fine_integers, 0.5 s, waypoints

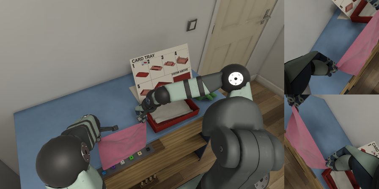R 481 -61 200, -20 -4 -98, 96 18 -21, 0, tips 12 37 104, 19 42 106, 2 42 105, -11 38 102. L 483 153 194, -21 2 -98, -97 11 21, 0, tips 13 -39 104, 21 -44 106, 3 -40 106, -11 -38 102. Base. Camera 8 190 911, 63 -33 -71, -46 -89 0
48064,-6114,19994,-19125,-23100,2388,0,1212,3732,10422,1947,4207,10555,208,4174,10517,-1096,3821,10172,48293,15344,19369,19936,-22294,-2303,0,1268,-3945,10418,2054,-4354,10602,275,-4045,10564,-1087,-3784,10175,0,0,0

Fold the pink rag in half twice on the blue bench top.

52231,-6097,17879,-19494,-23087,1994,0,1477,5715,9500,1587,2801,9906,401,3600,10199,-1093,3890,10168,52327,15540,17276,20130,-22494,-1939,0,1477,-5700,9488,1571,-2769,9906,388,-3404,10211,-1090,-3790,10180,73,-16,-3
